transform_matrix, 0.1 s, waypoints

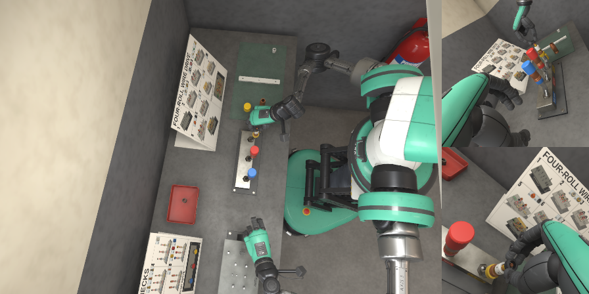R 456 -80 194, 0 -1 -100, 100 0 0, 11, tips 15 33 124, 23 58 125, 5 59 125, -10 43 56, -22 41 51. L 418 304 208, 14 -38 -91, -32 86 -40, 37, tips 15 -21 124, 24 -73 125, 6 -73 125, -10 -41 66, -21 -40 59. Base. Camera 493 336 1281, 8 -28 -96, -99 -13 -5
right matrix: 0.001 1.000 -0.002 0.456 1.000 -0.001 -0.007 -0.080 -0.007 -0.002 -1.000 0.194; gripper: 0.011; thumb: 0.015 0.033 0.124; index: 0.023 0.058 0.125; middle: 0.005 0.059 0.125; ring: -0.010 0.043 0.056; little: -0.022 0.041 0.051
left matrix: -0.938 -0.316 0.143 0.418 -0.347 0.858 -0.379 0.304 -0.003 -0.405 -0.914 0.208; gripper: 0.037; thumb: 0.015 -0.021 0.124; index: 0.024 -0.073 0.125; middle: 0.006 -0.073 0.125; ring: -0.010 -0.041 0.066; little: -0.021 -0.040 0.059
base: 0.000 0.000 0.000

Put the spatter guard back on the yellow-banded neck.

right matrix: 0.000 1.000 0.000 0.456 1.000 0.000 0.005 -0.079 0.005 0.000 -1.000 0.184; gripper: 0.000; thumb: 0.015 0.046 0.120; index: 0.023 0.050 0.123; middle: 0.005 0.054 0.123; ring: -0.011 0.043 0.056; little: -0.021 0.041 0.052
left matrix: -0.937 -0.319 0.144 0.418 -0.350 0.858 -0.377 0.304 -0.003 -0.403 -0.915 0.208; gripper: 0.038; middle: 0.006 -0.074 0.125; ring: -0.010 -0.041 0.065; little: -0.021 -0.039 0.059
base: 0.000 0.000 0.001
